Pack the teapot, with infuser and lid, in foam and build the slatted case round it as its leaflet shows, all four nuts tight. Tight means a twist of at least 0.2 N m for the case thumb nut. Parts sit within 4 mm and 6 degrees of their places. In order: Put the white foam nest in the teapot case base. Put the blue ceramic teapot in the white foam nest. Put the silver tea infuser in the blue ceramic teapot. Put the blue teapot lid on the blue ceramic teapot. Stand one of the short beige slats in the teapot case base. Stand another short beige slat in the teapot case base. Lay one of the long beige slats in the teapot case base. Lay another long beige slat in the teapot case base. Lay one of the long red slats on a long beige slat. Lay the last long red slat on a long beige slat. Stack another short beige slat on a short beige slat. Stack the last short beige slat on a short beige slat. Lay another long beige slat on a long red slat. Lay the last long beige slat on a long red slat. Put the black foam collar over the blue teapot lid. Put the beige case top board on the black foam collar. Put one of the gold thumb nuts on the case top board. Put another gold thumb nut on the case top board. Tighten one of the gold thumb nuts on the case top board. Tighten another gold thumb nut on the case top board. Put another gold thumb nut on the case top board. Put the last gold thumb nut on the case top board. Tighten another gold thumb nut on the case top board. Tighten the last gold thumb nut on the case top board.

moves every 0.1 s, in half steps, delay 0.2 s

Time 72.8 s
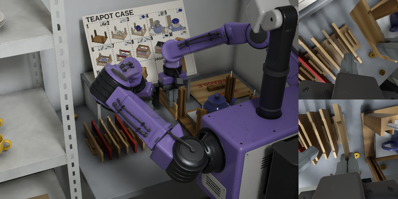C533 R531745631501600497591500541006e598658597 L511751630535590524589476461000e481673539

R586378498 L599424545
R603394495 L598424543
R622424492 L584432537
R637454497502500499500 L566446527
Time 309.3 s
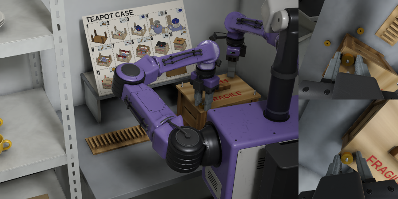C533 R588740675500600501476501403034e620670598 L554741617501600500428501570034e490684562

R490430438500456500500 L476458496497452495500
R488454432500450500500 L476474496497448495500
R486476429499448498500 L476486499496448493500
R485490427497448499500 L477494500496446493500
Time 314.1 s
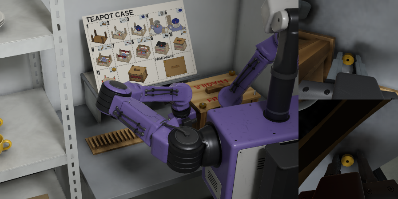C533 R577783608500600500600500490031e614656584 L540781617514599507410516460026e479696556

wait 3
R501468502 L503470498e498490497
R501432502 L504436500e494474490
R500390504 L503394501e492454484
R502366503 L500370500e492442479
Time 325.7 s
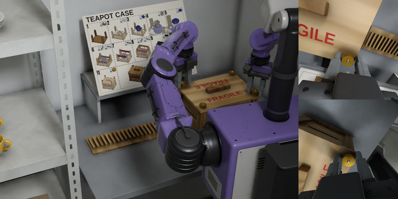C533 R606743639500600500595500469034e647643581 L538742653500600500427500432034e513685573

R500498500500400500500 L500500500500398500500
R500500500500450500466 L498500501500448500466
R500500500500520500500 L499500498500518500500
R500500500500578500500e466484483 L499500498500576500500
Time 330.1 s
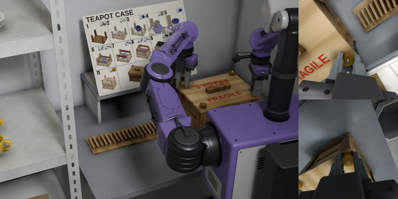C533 R605743639500600500500500400025e629641574 L538742653500600500412500547024e512690574

hold
hold
R500500500500458500514e525500510 L499500498500458500514
R500500500500414500509 L499500498500416500510
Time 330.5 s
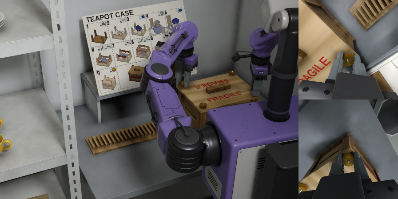C533 R605743639500600500496500400025e629641574 L538742653501600500414500550024e511691574

R500500500500378500500 L499500498500378500500
R500500500500362500500 L500500500500364500500
R502500499502358499500e571506531 L500500500500358500500e509484499
R500498500500358500500 L500500500500358500500
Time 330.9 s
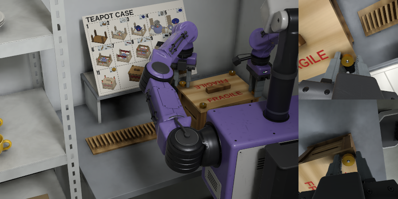C533 R606743639500600500546500411034e636641577 L538742653500600501400500502034e512688573

R500498500500358500500 L500498500500356500500
R500498500500358500500 L500498500500358500500
R500500500500356500500 L500498500500358500500
R500500500500364500500e568528530 L500498500500364500500e511486498
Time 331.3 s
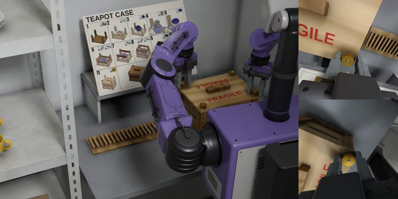C533 R606743639500600500591500459034e644643580 L538742653500600501421500439034e513686573

R500500500500400500500 L502500499499400498500
R500500500500448500466 L499500498499448498466
R500500500500518500500 L499500498500518500500
R500500500500578500500 L497498499500576500500
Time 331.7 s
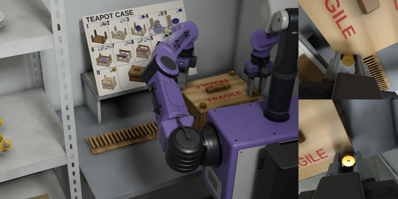C533 R607743639500600500596500528030e655647585 L539742653500600500478500403027e514683573

R500500500500618500500 L497498499500616500500
R500500500500636500500e436474469 L497498499500634500500
R500500500500642500500 L497500499500640500500
R500500500500644500500 L497500499501644502500e489522505
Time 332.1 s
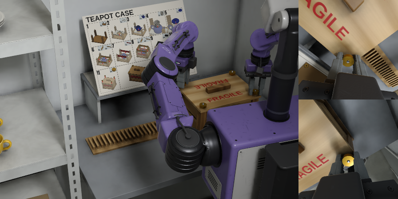C533 R607743639499600500598500480026e649644582 L539742653500600500436500423026e513685573

R500500500502644499500 L498500501500644500500
R500500500502644499500 L498500501500644500500
R503500501502644499500e430494471 L498500501500642500500
R503502501500636500500 L498500501500636500500
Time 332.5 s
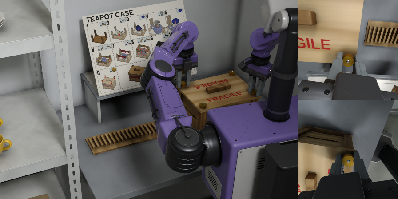C533 R606743638499600500557501418025e638641577 L538742653500600500401500490026e512688573

R503502501500600500500 L498500501500600500500
R503502501500558500500
L498500501500524500500
hold
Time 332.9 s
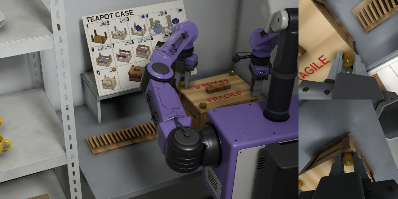C533 R605743639499600501500501400024e630641574 L538742653500600500412500548026e512690574

hold
hold
R503500501499456498514 L498500501500456500515e498498497
R503500501499414498510 L498500501500414500508
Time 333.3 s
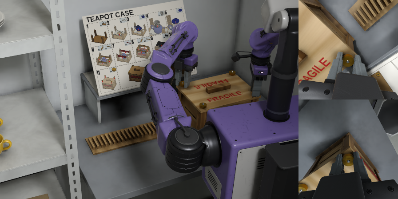C533 R605743639499600501496501400024e629641574 L538742653500600500414500551026e512690574

R502500499500376500500 L500500500500376500500
R500500500500362500500 L503500498500364500500
R500500500500358500500e573508530 L503498498500358500500e503482498
R500500500500356500500 L502498499500358500500
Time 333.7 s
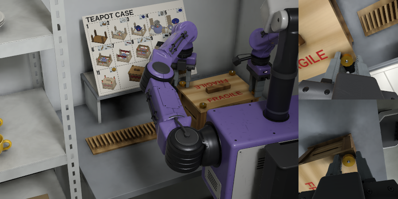C533 R606743639500600500546500411034e636641577 L538743653500600500400500502034e512688573

R497500499500356500500 L500500500500356500500
R500498500500356500500 L498500501500358500500
R500500500500356500500 L500500500500358500500
R500498500500364500500e567528531 L500498500500364500500e508484497
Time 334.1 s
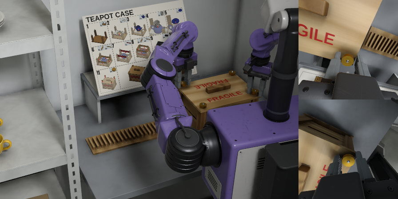C533 R606743639500600500595500469034e647643581 L538742653500600500427500432034e513685573

R500500500500400500500 L500498500500400500500
R500500500500450500466 L500500500500448500466
R500500500500520500500 L500500500500518500500
R500500500500578500500 L499500498500576500500
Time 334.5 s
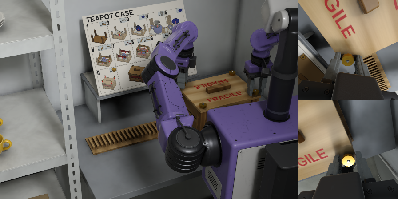C533 R607743639500600500596500528026e655647586 L539742653500600500478500403026e514683573

R500500500500618500500e445476473 L499500498500616500500
R500500500500636500500 L499502498500636500500
R500500500500642500500 L499502498500642500500
R500500500500642500500 L499502498500644500500e490524504
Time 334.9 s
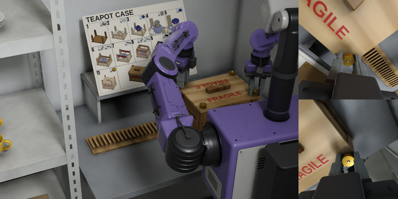C533 R607743639499600500598500480026e649644582 L539742653500600500436500423025e513685573

R500500500502642499500 L499502498500644500500
R500500500502644499500e432490470 L499500498500644500500
R500500500502644499500 L499500498500644500500
R500500500500638500500 L498500497500636500500
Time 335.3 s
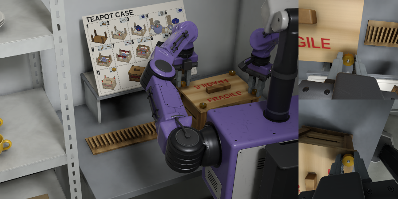C533 R606743639499600500557500418026e638642577 L538742653500600500401500489025e512688573

R500500500500600500500 L498500497500602500500
R500500500502558499500
hold
hold
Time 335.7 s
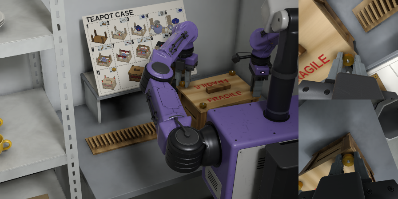C533 R605743639499600500500500400026e630641574 L538742653501600500412500547025e511690573

hold
hold
R500500500500458500514 L499500498498458501514e502504499
R500500500500414500508 L499500498498416501509
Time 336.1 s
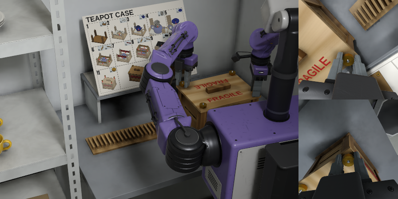C533 R605743639500600501496501400026e629641574 L538742653501600500413500550025e511690573

R500500500500378500500 L500500500500378500500
R500500500500362500500 L501500502500364500500
R502500499500358500500e570508529 L501500502500360500500
R500498500500358500500 L500500500500358500500
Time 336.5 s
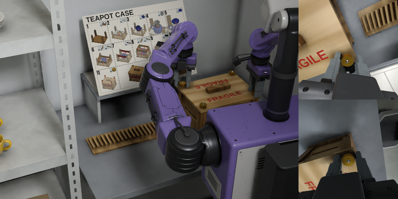C533 R606743639499600500546500411034e636641577 L538742653500600500400500501034e512689573

R500498500502358499500 L499500498500358500500
R500498500502358499500e572522533 L500498500500356500500e509484499
R500500500500356500500 L500498500500356500500
R500500500500364500500 L500498500500364500500
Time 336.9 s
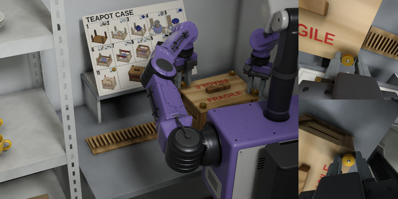C533 R606743639500600500595500468034e646643581 L538742653500600501427500432034e513685573

R501498502500400500500 L500500500500400500500
R501500502500448500466 L502500499500448500466
R500498500500518500500 L499500498500518500500
R499500498500578500500 L499500498500576500500
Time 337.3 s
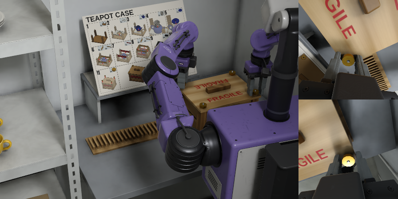C533 R607743639500600500596500528034e655647585 L539742653500600501478501403031e514683573

R500500500500618500500e446476475 L499500498498618501500
R500500500500636500500 L499500498498636501500
R500500500500642500500 L499502498498642501500e490528504
R499500498500644500500 L499502498500642500500
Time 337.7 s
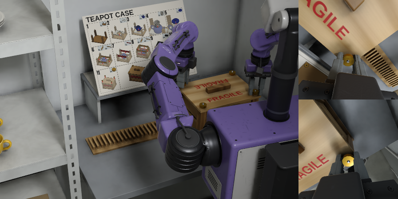C533 R607743639499600500598501480025e649644582 L539742653500600501435500424024e514685573

R499500498500644500500 L499502498500642500500
R499500498500644500500 L499502498500642500500
R500500500500644500500e430494471 L499502498498644501500
R500500500499636498500 L498500497498636501500
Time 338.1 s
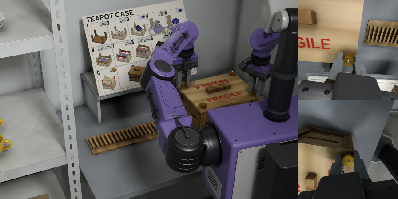C533 R606743639499600500556501417025e638641577 L538742653500600501401500489024e512688573

R500500500499600498500 L498500497498602501500
R500500500501558497500
R500500500502524499500
hold
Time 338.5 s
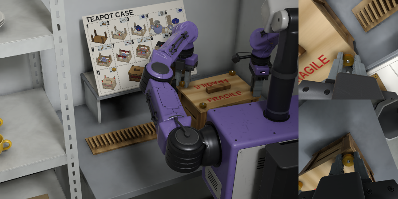C533 R606743639500600500500500400025e629641574 L538742653500600501412500548024e511690573

hold
hold
R500500500500458500514 L498500497500458500514e498498501
R499500498500414500509 L498500497500414500510
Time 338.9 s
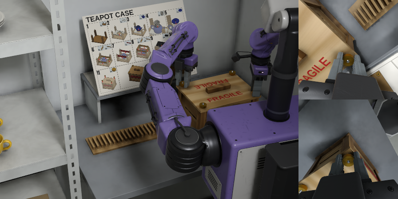C533 R605743639500600500496500400025e629641574 L538742653500600501414500551024e511690573

R499500498500378500500e563500525 L498500497498376501500
R499498498502362499500 L498500497498362501500
R499498498502358499500 L499500498498356501500e511486498
R500498500500356500500 L499500498500354500500
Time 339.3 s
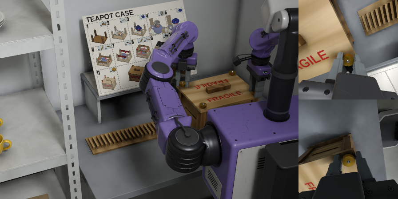C533 R606743639500600500546500411034e636641577 L538742653500600501400500503025e512688573

R500498500500356500500 L500500500500354500500
R501500502500358500500e575522533 L500500500500356500500
R501500502500358500500 L500500500500358500500
R500500500500364500500 L500498500500364500500
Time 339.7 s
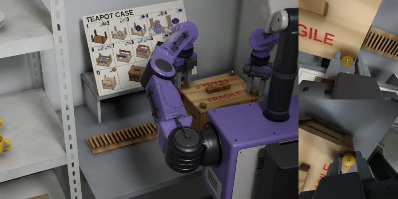C533 R606743639500600500595500469034e646643581 L538743653500600500427500432034e513686573

R500500500500400500500 L500498500500400500500
R500500500500448500466 L500500500500448500466
R500500500500518500500 L498500501500518500500
R500500500500578500500e466484483 L499500498500576500500e489516502
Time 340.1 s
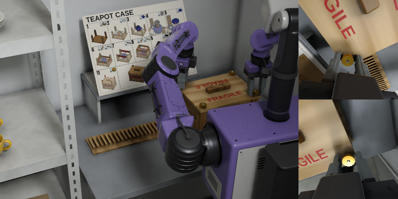C533 R607743639500600500596500528034e655647585 L539742653499600500478500403034e515683573

R500500500500618500500 L499500498500616500500
R500500500500636500500 L497500499500634500500
R500500500500642500500 L498498501500640500500
R502500499500644500500e430480468 L498498501500642500500
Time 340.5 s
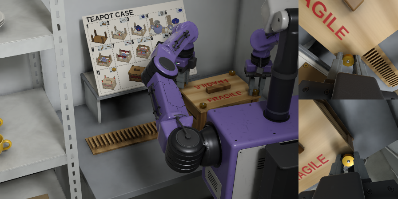C533 R607743639499600500598501480025e649644582 L539743653500600500436500423026e513685573

R502500499500644500500 L498498501500644500500
R502500499500644500500 L498498501500644500500e491522501
R502500499500644500500 L498498501500644500500
R502498499499636498500 L498498501500636500500
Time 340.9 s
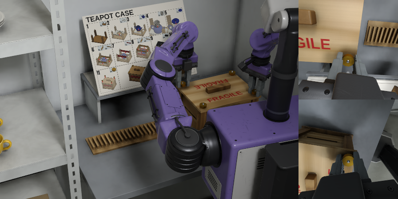C533 R606743639499600500556501417024e638641577 L538743653500600500401500490026e512688573

R502498499501600497500 L498498501500600500500
R502498499501558497500
hold
hold
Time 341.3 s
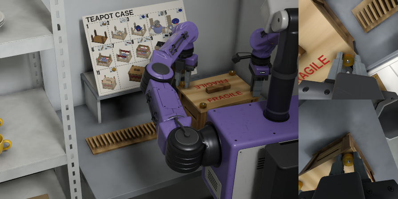C533 R605743639499600501499501400024e629641574 L538743653500600500412500548026e512690574

L498498501502502499500
hold
hold
hold
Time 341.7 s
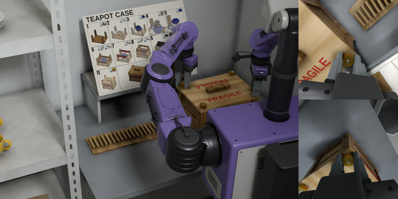C533 R605743639499600501496501400024e628641573 L538743653500600500414500551026e511691574

R502500499499456498515e526498512 L500498500500456500515
R502500499499412498510 L500498500500414500508
R502500499500376500500 L500498500500376500500e504488500
R500500500500362500500 L503500501500362500500
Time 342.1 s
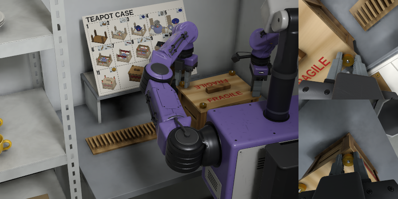C533 R606743639500600500511500401035e631641575 L538742653500600500407500537034e512690573

R500500500500358500500 L503500501500358500500
R500498500500356500500 L500500500500358500500
R500498500500356500500e572516533 L499500498500358500500
R500498500500356500500 L499500498500356500500
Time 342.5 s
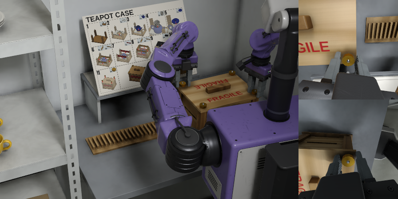C533 R606743639500600500576500435034e641642579 L538742653500600500407500464034e513687573

R500500500502358499500 L499500498500356500500e508482497
R501500502500364500500 L500500500500364500500
R501500502500400500500 L500500500500400500500
R500500500500448500466 L500498500500448500466
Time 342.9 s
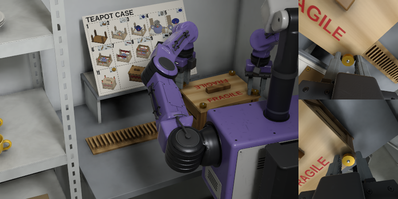C533 R607743639500600500600500506034e652645584 L539743653500600500457500410034e514684573

R500498500500518500500e495496496 L500498500500518500500
R499500498500578500500 L500498500500576500500
R500500500500618500500 L500498500500618500500
R500500500500636500500e436474469 L500500500500636500500e488522503
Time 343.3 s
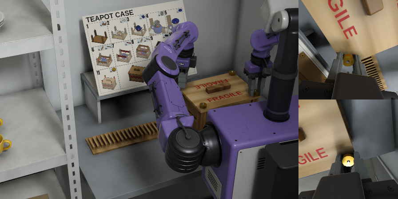C533 R607743639500600500599500516026e653646585 L539743653500600500466500406025e514684573

R500500500500642500500 L500500500500642500500
R500500500500644500500 L500500500500642500500
R500500500502644499500e430486468 L500500500500642500500
R500500500502644499500 L500500500500642500500
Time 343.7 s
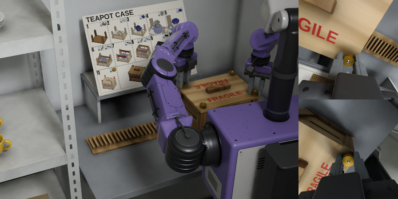C533 R606743639499600500583501445026e643642580 L538743653500600500412500453025e513687573

R501500497501644497500 L500500500500642500500
R501500497500636500500 L500498500500636500500e494520501
R501500497500600500500 L500498500500602500500
R501500497500558500500
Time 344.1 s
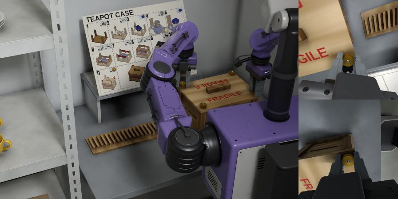C533 R606743639500600501522501402026e632641575 L538743653500600500404500527025e512689573

hold
hold
hold
hold
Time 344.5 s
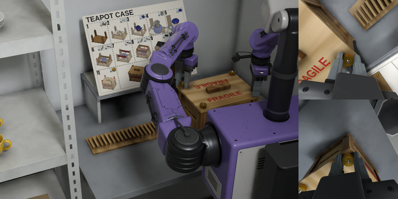C533 R605743639499600501496501400026e629641574 L538743653500600500414500551025e512691574

R501500497500456500515 L500500500500458500514
R501500497499414498508 L500500500500414500509
R500500500500376500500 L500500500500378500500
R501500502500362500500e568504530 L500500500500362500500e503484498
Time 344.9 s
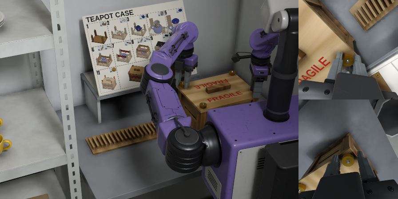C533 R606743638500600501511501401033e631641574 L538743653500600500407500537034e512690574

R501500502500358500500 L500500500500358500500
R500498500500356500500 L500498500500358500500
R498498501500356500500e572516533 L499500498500358500500
R498498501500356500500 L497498499500356500500
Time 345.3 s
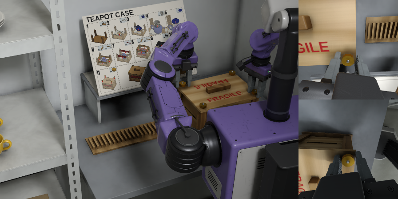C533 R606744638500600500576500435034e641642579 L538743653500600500407500464034e513687573

R500500500500356500500 L499500498500356500500e505484497
R500500500500364500500 L500500500500364500500
R500500500502400499500 L500500500500400500500
R500500500500450500466 L500500500500448500466
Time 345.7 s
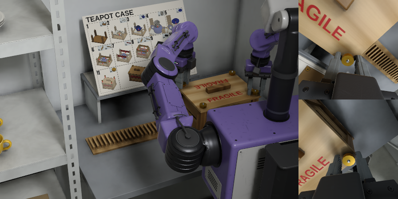C533 R607743639500600500600500506034e652645584 L538743653500600500457500410034e514684573

R500500500500520500500e495498496 L499498498500518500500
R500500500500578500500 L499498498500576500500
R500500500500618500500 L500500500500618500500
R500500500500636500500 L500500500500636500500
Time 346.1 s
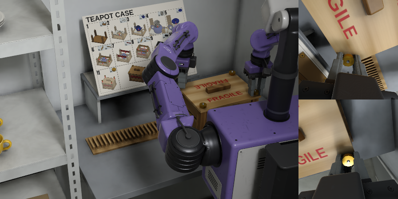C533 R607743639500600500599500515025e653646585 L539743653500600500466500406025e514684573

R500500500500642500500e433478469 L500500500500642500500
R500500500502642499500 L500500500500642500500
R500500500502644499500 L500500500500642500500e489524502
R502500499502644499500 L499500498500642500500
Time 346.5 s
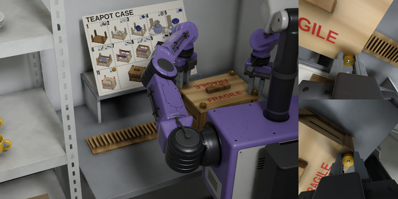C533 R606743639499600500583500445025e643642580 L538743653500600500412500453024e513687573

R502500499500644500500 L499500498500644500500
R502500499500636500500e438498473 L499500498500636500500
R502500499500600500500 L499500498500600500500
L499500498500558500500
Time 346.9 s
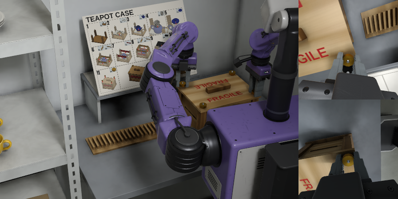C533 R605743639499600500522500402025e632641575 L538743653500600500404500527024e512690573

R502500499501524497500
L499498498500508500500
hold
hold
